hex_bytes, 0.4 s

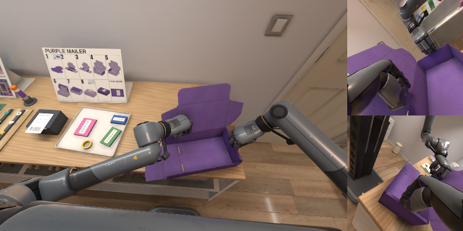R 272 588 268, 0 100 1, -98 0 -18, 0, tips 15 44 123, 24 50 124, 6 50 124, -13 52 121. L 61 562 328, 32 91 26, -77 41 -49, 0, tips 23 -44 81, 23 -47 124, 6 -44 75, -13 -40 66. Base. Camera 1504, 0 81 59, 100 0 0

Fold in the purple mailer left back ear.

7F98017DD800800800FFF8048177F78007F17FF8007EF7F480080080080F80B80F800800800FFF80080080080080080080080080080080080F800800800
